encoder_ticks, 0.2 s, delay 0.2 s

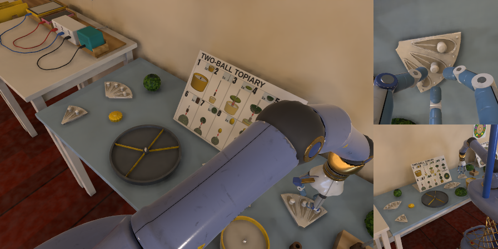R joints -1 65 -15 65 17 52 -46, 646 -74 54, -1 0 -100, 87 49 0, 26, tips 0 -22 147, 18 10 146, -18 10 146. Torso joints 531. Base. Camera 116 -92 743, 44 52 -74, 79 -61 4
2042,2791,1879,2790,2246,2639,1522,26,0,-22,147,18,10,146,-18,10,146,531,0,0,2048

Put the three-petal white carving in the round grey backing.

2045,2815,1886,2791,2247,2614,1519,17,0,-15,147,15,8,147,-15,8,147,531,0,0,2048
